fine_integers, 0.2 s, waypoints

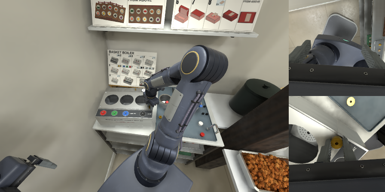R 293 -406 160, 0 -1 -100, -98 21 0, 23. L 251 156 381, 0 0 -100, 34 -94 0, 110. Base. Head -47 48. Camera 25 -59 765, 46 -49 -75, -73 -68 0
29267,-40621,16010,19735,-24369,63,2329,25075,15600,38137,30941,5393,36,11000,0,0,0,-8195,8394

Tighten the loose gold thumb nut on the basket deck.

29468,-40556,15945,13098,-28524,5,3729,25057,15611,38132,30931,5391,36,11000,3,-1,2,-8192,8394
